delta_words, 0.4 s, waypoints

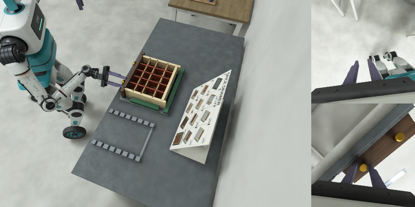R -192 970 718, 94 0 -35, 22 -77 60, 45. L -510 825 1261, 0 100 0, 8 0 -100, 34. Base. Camera 1021, 0 86 51, 100 0 0

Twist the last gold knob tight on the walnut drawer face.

R right 0 tipnear 27 tipleft 10 L right 0 tipaway 0 B501500500
